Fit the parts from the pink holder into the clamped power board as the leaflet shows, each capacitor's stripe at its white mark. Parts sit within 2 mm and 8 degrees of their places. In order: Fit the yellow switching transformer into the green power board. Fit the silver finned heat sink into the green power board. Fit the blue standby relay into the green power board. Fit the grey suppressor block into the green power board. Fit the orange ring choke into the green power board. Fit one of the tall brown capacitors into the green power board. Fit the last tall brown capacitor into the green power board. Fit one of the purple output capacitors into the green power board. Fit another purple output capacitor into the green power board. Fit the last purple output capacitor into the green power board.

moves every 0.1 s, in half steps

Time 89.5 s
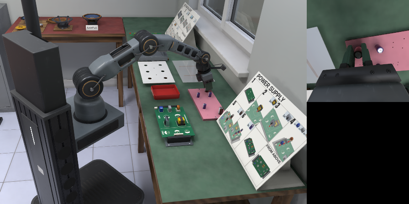C531 R587685584534594504511501401020e497608551

hold
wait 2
R500492500
R499480498500502500500
R496460495499504498500
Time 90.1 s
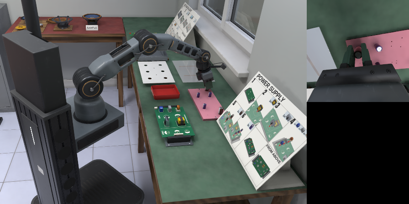C531 R587682584534594504510500401020e496607551

R491444486500508500500
R477442466500522500500
R463450443500536500500
R448466421498550501500
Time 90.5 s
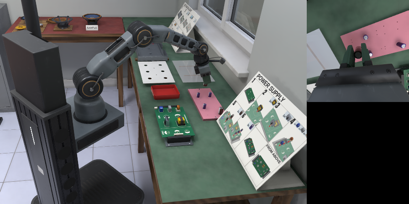C531 R581671575535594497490500400020e490596547

R438484403499560503500
R432496397501566502500
R428498394500568500500
R428500392498568501500
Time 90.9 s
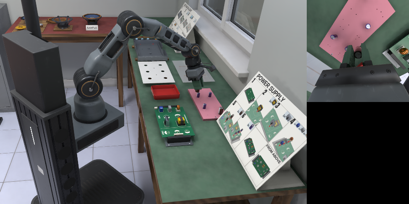C531 R567669556530594483450501414020e480584539

R428502394499566503500
R428502394499568503500
R429502396498568501500
R428502398498566501500
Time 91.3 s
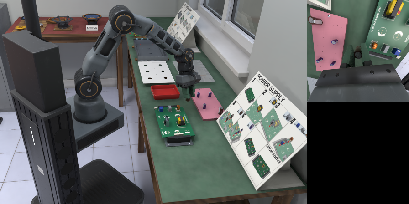C531 R549669531516594469411500454020e472577532

R432504403498562501500
R445514422500552500500
R458526443501538502500
R475534466499522503500
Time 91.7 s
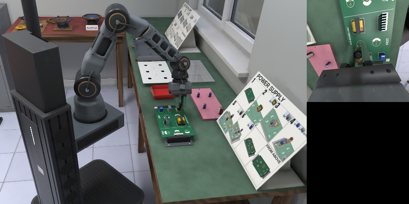C531 R537673516504594466401499486020e468574526

R490532484498510501500
R499520496500504500500
R500506500
hold
R500500500
